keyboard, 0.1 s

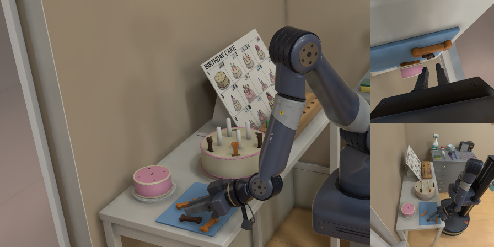R -73 853 1340, -86 41 32, -35 0 -94, 21. Base. Camera 1740, -4 41 91, 99 11 0

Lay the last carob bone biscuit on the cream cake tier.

> f1 s1
